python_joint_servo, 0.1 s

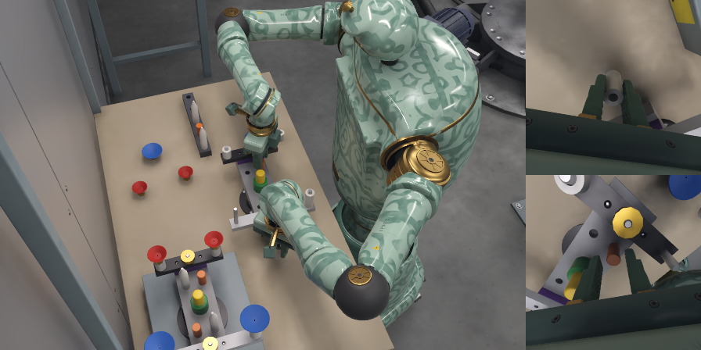R joints 96 15 -86 116 -129 115 94, 357 -7 105, 0 0 -100, -51 -86 0, 30. L joints 114 56 -118 135 -120 87 -76, 353 224 48, 0 0 -100, 78 -63 0, 21. Torso joints 305. Base. Camera 503 857 1223, -10 -59 -80, -99 16 1
right.servo_j([1.683, 0.266, -1.504, 2.030, -2.244, 2.004, 1.637])
right.gripper.move(0.030)
left.servo_j([1.990, 0.978, -2.065, 2.361, -2.101, 1.520, -1.332])
left.gripper.move(0.021)
torso.move(0.305)
base.move(0.000, 0.000, 0.000)

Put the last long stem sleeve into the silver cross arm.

right.servo_j([1.786, 0.274, -1.428, 2.022, -2.148, 2.079, 1.593])
left.servo_j([2.086, 0.957, -1.993, 2.335, -1.978, 1.607, -1.401])
left.gripper.move(0.000)
